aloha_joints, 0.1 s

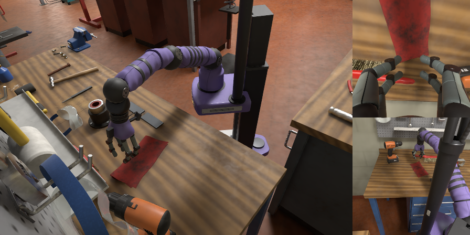R joints -50 58 31 30 -28 82 -78, 443 602 991, 14 20 -97, -80 59 1, 35, tips 19 -26 146, 18 25 146, -18 25 146, -18 -26 146. Torso joints 448. Camera 187 1103 1618, 7 -73 -68, -99 0 -11
[-0.873, 1.005, 0.543, 0.527, -0.496, 1.434, -1.367, 0.28, 0.019, -0.026, 0.146, 0.018, 0.025, 0.146, -0.018, 0.025, 0.146, -0.018, -0.026, 0.146, 0.448]

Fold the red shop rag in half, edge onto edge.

[-0.915, 0.967, 0.547, 0.545, -0.481, 1.478, -1.323, 0.28, 0.019, -0.026, 0.146, 0.018, 0.025, 0.146, -0.018, 0.026, 0.146, -0.018, -0.026, 0.146, 0.448]
